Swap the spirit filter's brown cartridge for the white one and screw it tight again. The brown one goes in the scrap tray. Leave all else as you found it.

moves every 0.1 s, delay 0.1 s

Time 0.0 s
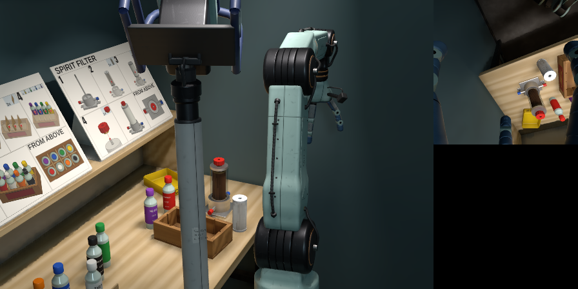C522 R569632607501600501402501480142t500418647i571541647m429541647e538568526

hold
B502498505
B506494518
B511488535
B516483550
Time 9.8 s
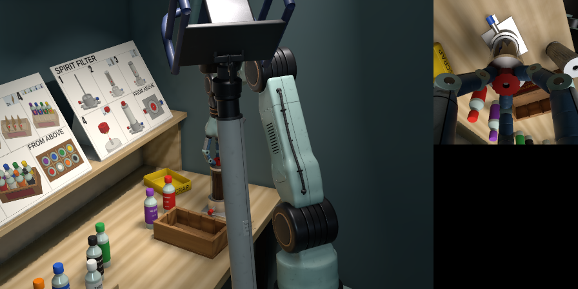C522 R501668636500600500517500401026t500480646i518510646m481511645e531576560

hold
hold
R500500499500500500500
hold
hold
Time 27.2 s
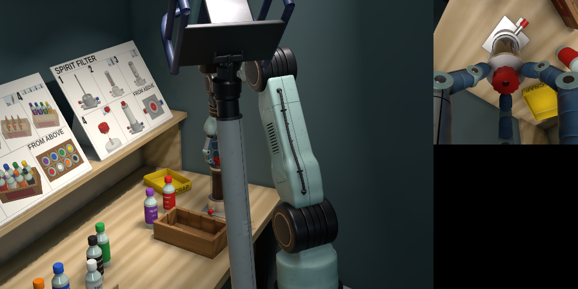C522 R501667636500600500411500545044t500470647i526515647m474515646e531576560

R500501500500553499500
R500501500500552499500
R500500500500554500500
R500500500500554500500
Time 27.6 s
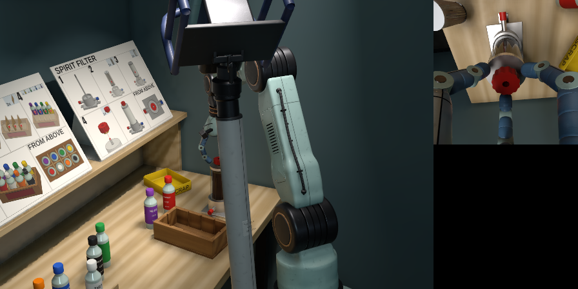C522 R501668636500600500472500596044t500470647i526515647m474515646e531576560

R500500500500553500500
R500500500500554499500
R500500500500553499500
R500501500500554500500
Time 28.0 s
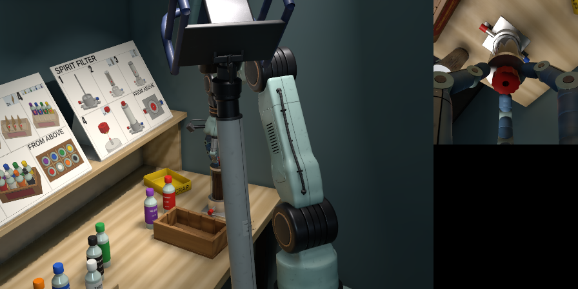C522 R501668636500600500551500586044t500470647i526515647m474515646e531576560

R500500500500553500500
R500500500500553500500
R500500500500554499500
R500500500500552499500
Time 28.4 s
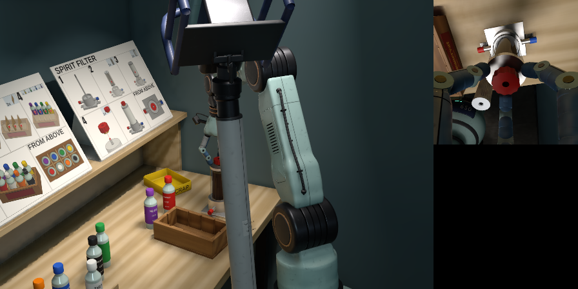C522 R501668636500600500597500522044t500470647i526515647m474515646e531576560

R500500500500553500500
R500500500500554500500t500506500i496498500m503498501
R500500500500554499500
R500501500500550499500t500506500i495498500m504498500
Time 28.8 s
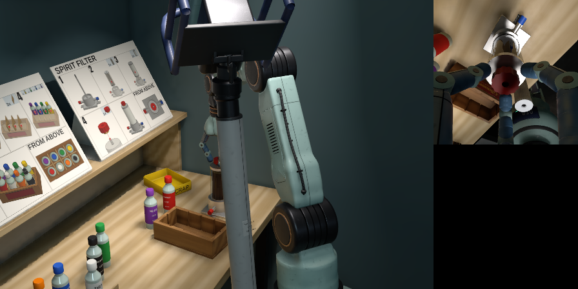C522 R501668636500600500583500444038t500474647i524514647m476514647e531576560

R500501500500531500500t500506500i495497500m505497500
R500500500500510500500t500506500i496497500m505497500
Rt500501500i496497500m505497500
Rt500505498i496497498m504498498
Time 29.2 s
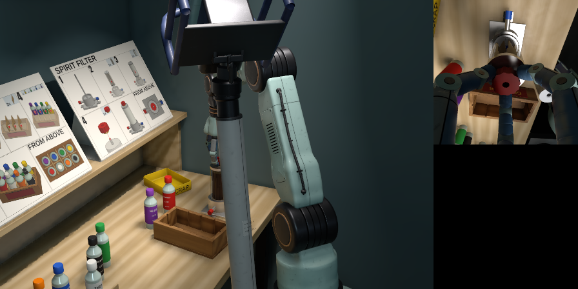C522 R501668636500600500565500424030t500477648i520512647m480511647e531576560

Rt500512494i486492493m513492493
Rt500520490i478488487m521488487
Rt500522489i476486485m524486485
R500499499500496500500i477486486
R500499499500477500500t500520490m523487486
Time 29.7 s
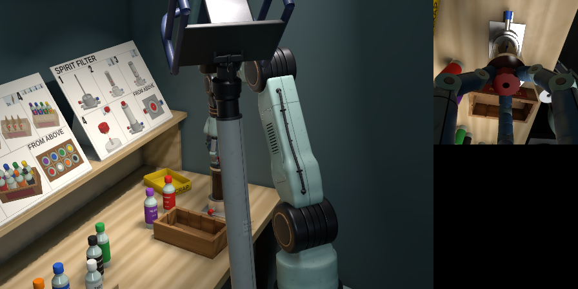C522 R501668636500600500567500425027t500479646i519511646m481511646e531576560

R500499499500457500500
R501499499500448501500
R501499500500446501500
R500499500500446500500
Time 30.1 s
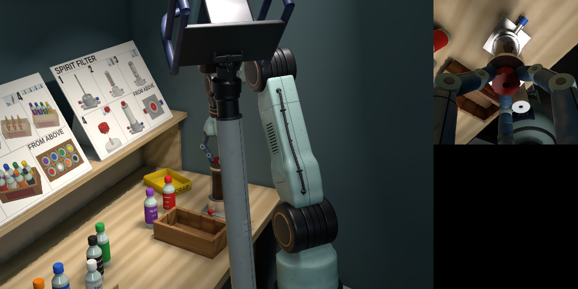C522 R501668636500600500599500487027t500479646i519511646m481511646e531576560

R500499500500445500500
R501499500500446501500
R501499500500446501500
R501499500500446500500
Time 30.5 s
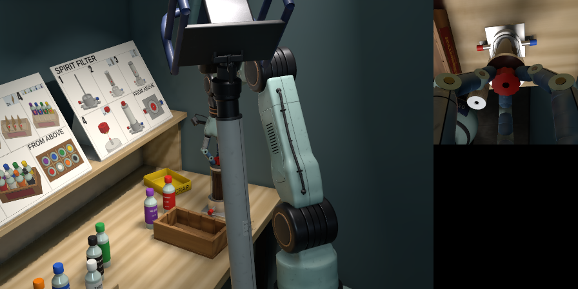C522 R501668636500600500576500565027t500479646i519511646m481511646e531576560

R500499500500447500500
R500499500500447501500
R501499500500447501500
R500499500500447500500
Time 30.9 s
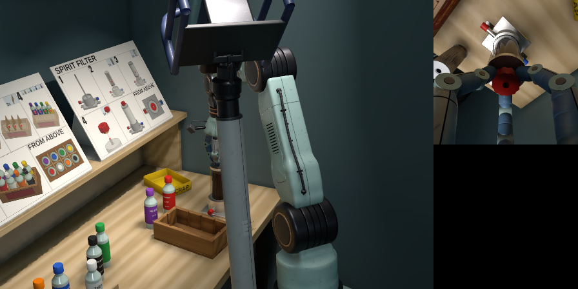C522 R501668636500600500504500600027t500479646i519511646m481511646e531576560

R500499500500446500500
R500499500500446500500
R500499500500447500500
R500499500500446501500
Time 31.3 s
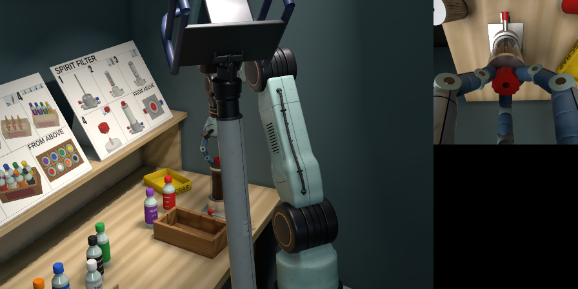C522 R501668636500600500430500571027t500479646i519511646m481511646e531576560

R500499500500445501500
R500499500500445500500i478485486
R500499500500447500500
R500498500500447500500
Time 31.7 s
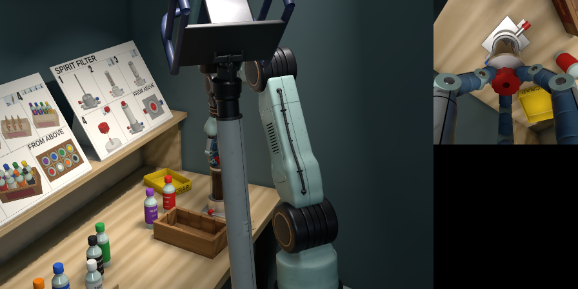C522 R501668636500600500400500497027t500479646i519511646m481511646e531576560

R500498500500445500500
R500498500500446500500
R500498500500447501500
R500497499500447501500
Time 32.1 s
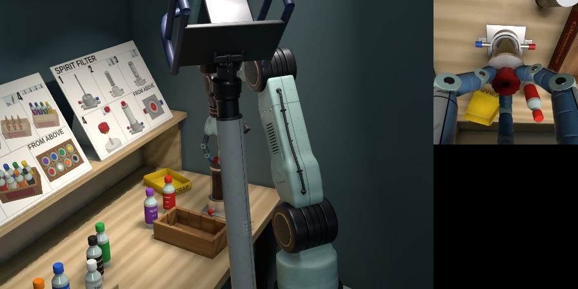C522 R501668636500600500434500425027t500479646i519511646m481511646e531576560

R500497499500446500500
R500497500500447500500
R500496500500450501500
R500496499500469501500
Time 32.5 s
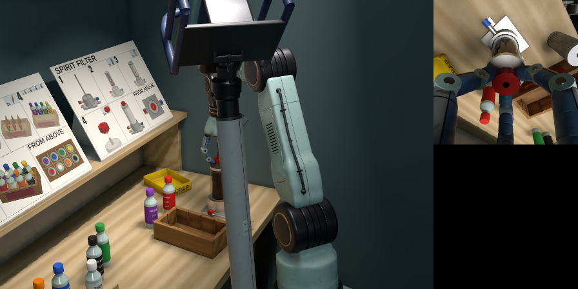C522 R501668636500600500509500400027t500479646i519511646m481511646e531576560

hold
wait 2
R500500499500500500500
hold
hold
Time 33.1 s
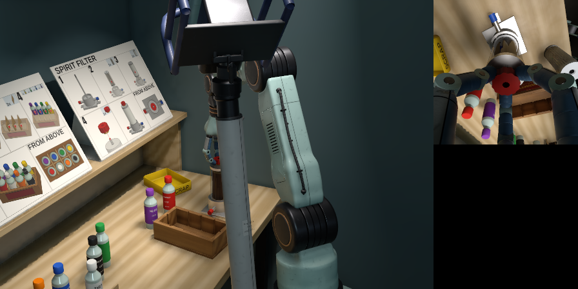C522 R501668636500600500518500402027t500479646i519511646m481511646e531576560

hold
R500500500
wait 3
R500498499500502500500t500514494i483490491m516490492
R500496499500507500500t500504498i495497498m505497498
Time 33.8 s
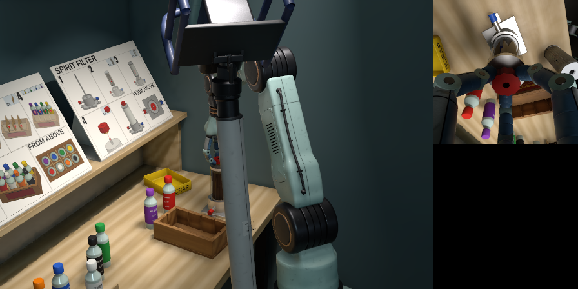C522 R501668636500600500517500401027t500479646i519510646m481511646e531576560

R500497500500525499500t500499500i501501500m499501500
R500497500500544499500t500497500i502502500m497501500
R501498500500553500500t500495500i504503500m495502500
R501499500500554500500t500493500i506504500m493503500
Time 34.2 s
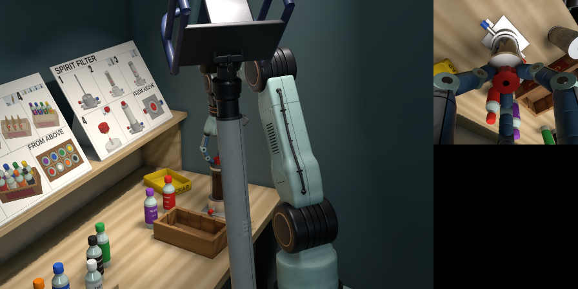C522 R501667636500600500461500408034t500475647i522512647m479513646e531576560

R500500500500553499500t500494500i505503500m494503500
R499501500500554499500t500497500i502502500m497502500
R500501500500553500500
R500500500500553500500
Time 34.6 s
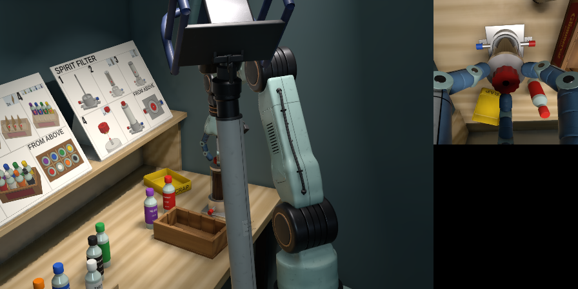C522 R501667636500600500406500465044t500470647i526515647m474515646e531576560

R500500500500553500500
R500500500500553500500
R500500500500555500500
R500500500499553500500
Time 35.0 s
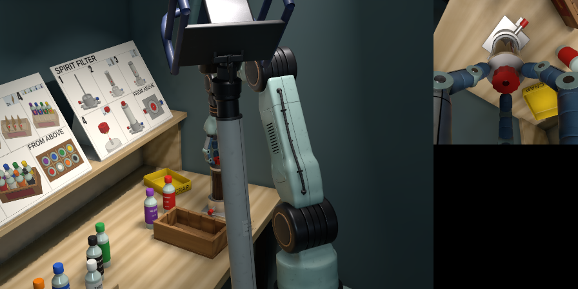C522 R501667636500600501410500544044t500470647i526515647m474515646e531576560

R500501500499554500500
R500501500500554499500
R500500500500554499500
R500500499500554500500
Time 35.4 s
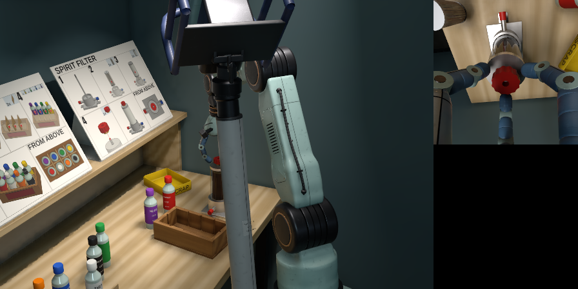C522 R501667636500600500471500596044t500470647i526515647m474515646e531576560

R500500500500554500500
R500500500500553500500
R500500500500553499500
R500500500500554499500
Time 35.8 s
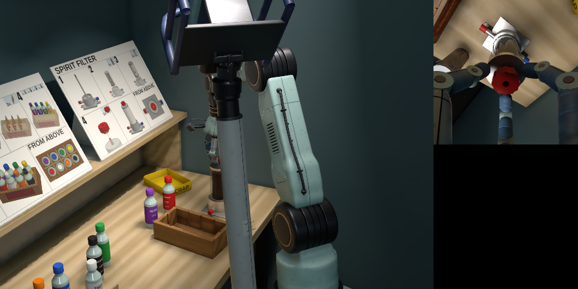C522 R501667636500600500551500586044t500470647i526515647m474515646e531576560

R500500500500552500500
R500501500500553500500
R500500500500554500500
R500500500500553499500
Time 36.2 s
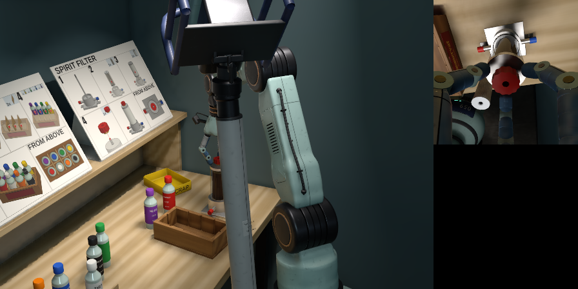C522 R501667636500600500597500523044t500470647i526515647m474515646e531576560

R500500500500554499500
R500501500500554500500t500506500i496497500m504498500
R500500500500553500500
R500500500500550499500i496497500m504498500
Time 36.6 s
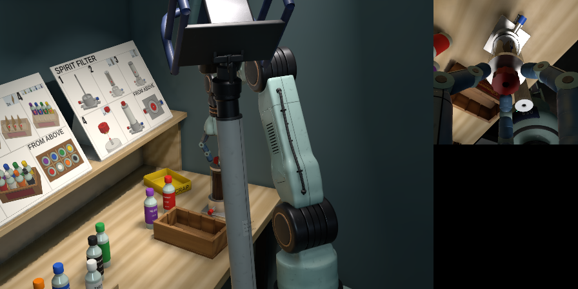C522 R501668636500600500583500445038t500474647i524514647m476514646e531576560

R500500500500531499500t500506500i496498500m504497500
R500500500500511500500t500505500i496498500m504497500
Rt500501500i496498500m504497500
Rt500502499i499499500m501500500
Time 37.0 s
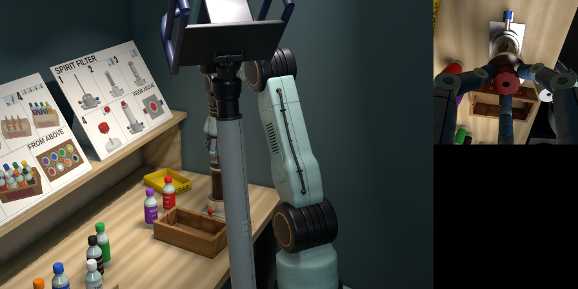C522 R501667636500600500564500424031t500476647i521512647m479512647e531576560

Rt500510496i490494495m509495496
Rt500518492i482490490m518490490
Rt500522489i475486485m524486486
R500500499500496500500
R500500499500477500500t500520490i477487486
R501499499500457500500
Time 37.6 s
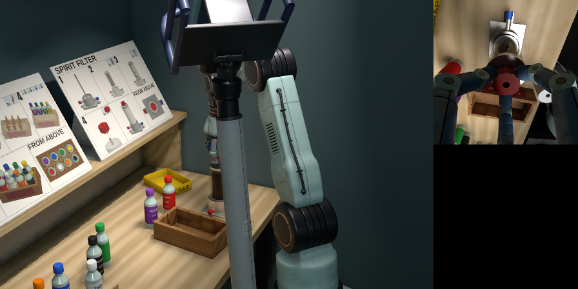C522 R501668636500600500575500434027t500479646i519512646m480510646e531576560

R501499499500448500500m523488487
R500499499500446501500
R501499499500445501500
R501499500500445500500i478485487
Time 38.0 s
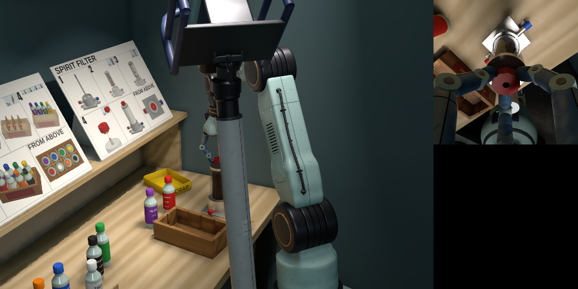C522 R501668636500600500600500508027t500479646i518512646m480510646e531576560

R501499500500445500500
R501499500500445501500
R501499500500446501500
R501499500500446500500i479485487m524489487
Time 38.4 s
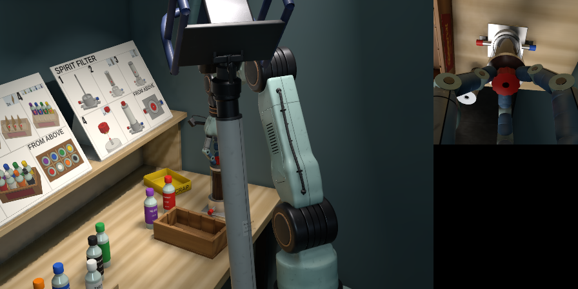C522 R501668636500600500562500579027t500479646i518511646m480510646e531576560

R500499500500446500500
R500499500500445501500
R501499500500446501500
R501499500500446500500
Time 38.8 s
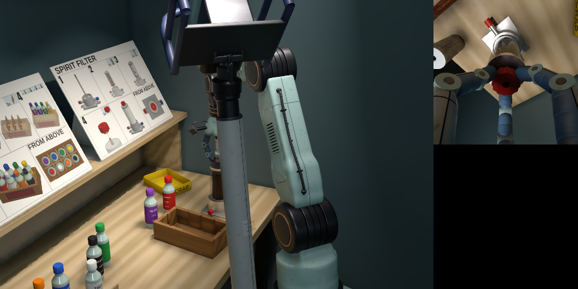C522 R501668636500600500484500599027t500479646i519511646m481511646e531576560

R500499500500446500500
R500499500500445501500
R500499500500445501500
R500499500500446500500
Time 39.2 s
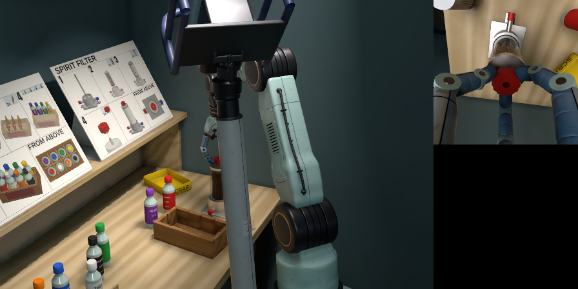C522 R501668636500600500416500555027t500479646i519511646m481511646e531576560

R500499500500447500500
R500499500500446500500
R500499500500447500500
R500499500500446501500
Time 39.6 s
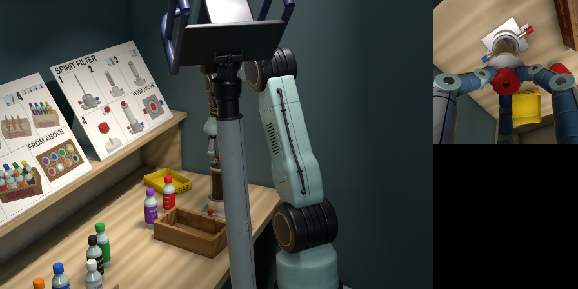C522 R501667636500600500403500478027t500479646i519511646m481511646e531576560

R500498500500445501500
R500498500500446500500
R500498500500445500500
R500497499500446500500
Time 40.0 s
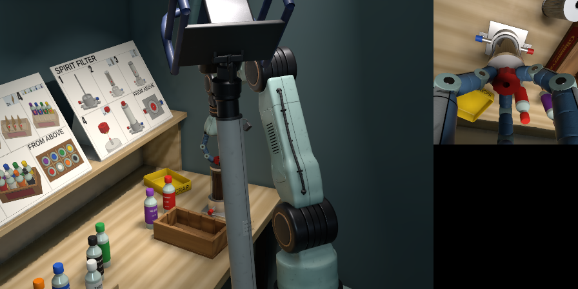C522 R501667636500600500451500413027t500479646i519511646m481511646e531576560

R500497499500446500500
R500497499500449501500
R500499500500469501500
R500500500500490500500
